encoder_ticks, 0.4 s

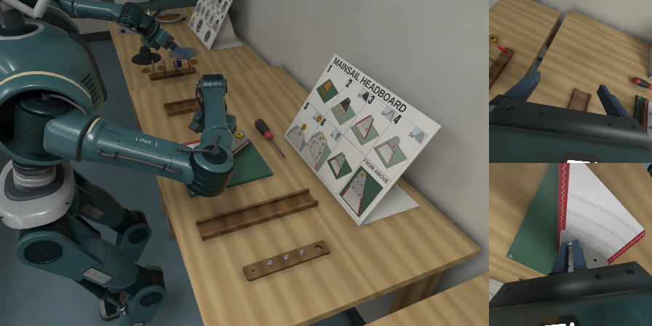R joints 69 28 -78 104 -107 95 -156, 418 -77 898, -1 1 -100, -75 66 1, 10. L joints 62 89 -63 134 -129 65 62, 446 365 1030, 70 11 -71, 15 -99 0, 110. Torso joints 405. Base. Camera 168 -885 1541, 30 71 -63, 92 -39 0
2832,2371,1158,3234,832,3133,274,10,2759,3066,1333,3572,582,2787,2755,110,405,0,0,2048

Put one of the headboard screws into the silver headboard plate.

2821,2371,1149,3229,821,3121,271,0,2759,3064,1333,3571,582,2787,2754,110,405,0,0,2048
